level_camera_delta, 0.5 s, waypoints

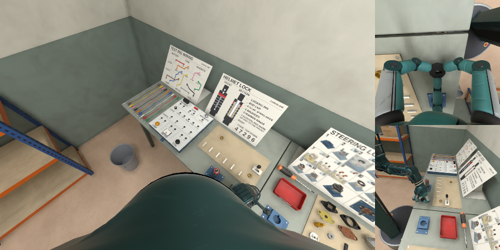R 267 813 104, -1 100 0, -97 -1 -24, 27, tips 0 -22 135, 19 11 136, -19 11 136. Base. Camera 833, 0 82 57, 100 0 0

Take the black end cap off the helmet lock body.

R502521498500501499499t500498500i500500501m499501501 B500500500
